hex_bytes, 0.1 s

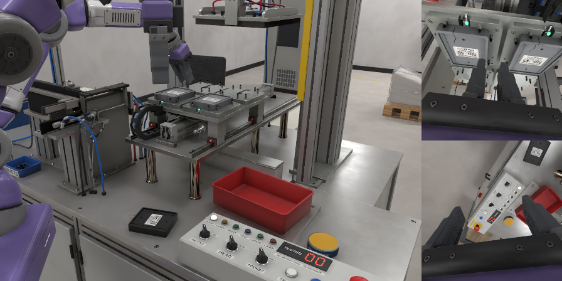R -95 136 688, 0 100 0, -17 0 99, 94. L -80 259 1193, 31 87 38, -77 0 64, 22. Camera 641, 0 37 93, 100 0 0

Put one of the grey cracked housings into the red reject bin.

8008008008008008000007DD7E28B37EC7BE7E2C32
